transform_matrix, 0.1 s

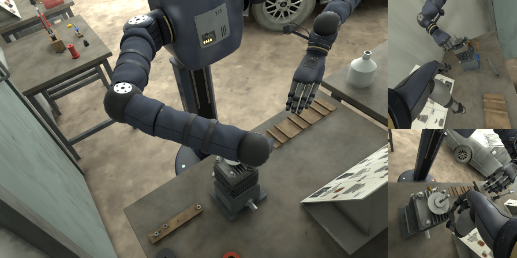R 522 -164 207, 1 0 -100, -70 71 -1, 2, tips 18 34 106, 18 58 108, 7 45 70, -10 41 63, -21 40 57. L 440 76 247, 3 -19 -98, -47 87 -18, 96, tips 15 14 122, 21 -109 123, 4 -109 124, -13 -109 121, -28 -107 100. Base. Camera 896 -456 894, -63 25 -74, 52 84 -16
right matrix: -0.709 -0.705 0.007 0.522 -0.705 0.709 -0.003 -0.164 -0.003 -0.007 -1.000 0.207; gripper: 0.002; thumb: 0.018 0.034 0.106; index: 0.018 0.058 0.108; middle: 0.007 0.045 0.070; ring: -0.010 0.041 0.063; little: -0.021 0.040 0.057
left matrix: -0.884 -0.466 0.034 0.440 -0.464 0.866 -0.186 0.076 0.057 -0.181 -0.982 0.247; gripper: 0.096; thumb: 0.015 0.014 0.122; index: 0.021 -0.109 0.123; middle: 0.004 -0.109 0.124; ring: -0.013 -0.109 0.121; little: -0.028 -0.107 0.100
base: 0.000 0.000 0.000

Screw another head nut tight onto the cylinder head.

right matrix: -0.709 -0.705 0.007 0.522 -0.705 0.709 -0.002 -0.165 -0.003 -0.006 -1.000 0.207; gripper: 0.008; thumb: 0.018 0.031 0.106; index: 0.018 0.063 0.108
left matrix: -0.884 -0.466 0.035 0.440 -0.464 0.866 -0.186 0.075 0.057 -0.180 -0.982 0.248; thumb: 0.015 0.015 0.122; index: 0.021 -0.108 0.123; ring: -0.013 -0.110 0.121; little: -0.028 -0.107 0.099
